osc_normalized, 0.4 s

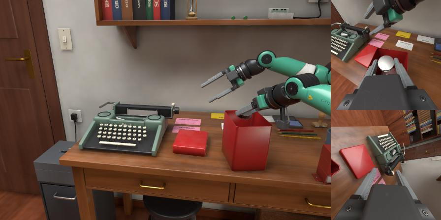R 425 -146 219, 81 17 -56, 58 -34 74, 56. L 266 -63 191, 57 -59 -58, -72 -69 0, 47. Base. Camera 205 765 497, 38 -85 -36, -92 -40 -1

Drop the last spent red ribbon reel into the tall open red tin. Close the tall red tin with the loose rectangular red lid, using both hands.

[0.203, -0.116, -0.004, -0.294, -0.064, 0.138, -0.41, -0.007, -0.007, -0.146, 0.006, -0.007, -0.019, 0.07, 0.000, 0.000, 0.000]
